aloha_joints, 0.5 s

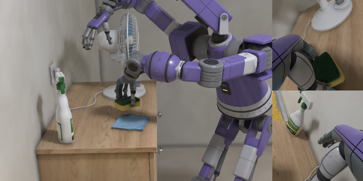R joints 11 130 36 93 113 -67 28, 518 -306 1252, 0 0 -100, 100 0 0, 96, tips 15 -12 123, 21 106 124, 4 106 125, -13 107 122. L joints 117 3 -84 70 110 -66 -41, 488 -173 1021, 3 -1 -100, 23 97 0, 50, tips 16 -11 124, 21 -77 126, 4 -76 125, -13 -73 122. Torso joints 419. Camera 1671 1202 1693, -63 -70 -33, -73 68 -4
[2.050, 0.048, -1.460, 1.214, 1.916, -1.146, -0.714, 0.52, 0.016, -0.011, 0.124, 0.021, -0.077, 0.126, 0.004, -0.076, 0.125, -0.013, -0.073, 0.122, 0.185, 2.265, 0.636, 1.631, 1.970, -1.162, 0.483, 1.00, 0.015, -0.012, 0.123, 0.021, 0.106, 0.124, 0.004, 0.106, 0.125, -0.013, 0.107, 0.122, 0.419]

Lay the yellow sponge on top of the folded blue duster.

[2.008, 0.164, -1.441, 1.141, 1.959, -1.221, -0.906, 0.37, 0.015, -0.017, 0.124, 0.021, -0.074, 0.125, 0.004, -0.075, 0.124, -0.012, -0.070, 0.121, 0.185, 2.264, 0.636, 1.632, 1.970, -1.162, 0.483, 1.00, 0.015, -0.012, 0.123, 0.021, 0.106, 0.124, 0.004, 0.106, 0.125, -0.013, 0.107, 0.122, 0.419]
